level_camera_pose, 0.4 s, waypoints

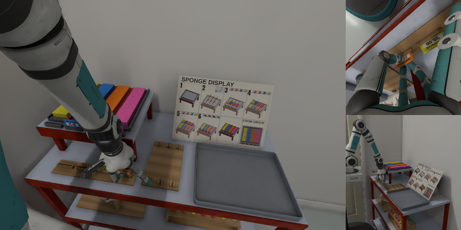R -155 547 355, 2 99 15, 14 -16 98, 18, tips 0 -17 146, 113 -37 129, 10 14 147, -10 13 147, -109 -35 132. Base. Camera 596, 3 62 78, 100 -5 0
R461637339502599515514484598018t500500500i500500500m500500500r500500500l500500500 B500500500

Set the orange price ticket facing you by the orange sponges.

R461637339502599515514484598013t500503500i500501500m497496499r503497500l496499496
